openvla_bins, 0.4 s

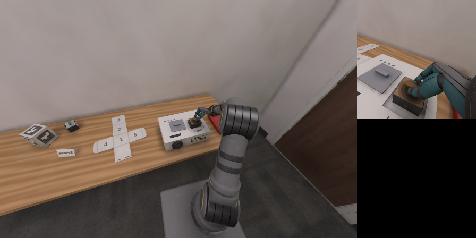R 111 -2 770, -52 70 50, -29 -69 66, 2, tips 13 29 104, 13 48 106, 6 38 53. Base. Camera 695, 0 -70 -72

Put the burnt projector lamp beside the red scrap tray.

177 99 126 128 148 148 0 128 128 128 128 128 128 128 128 128 128 128 128
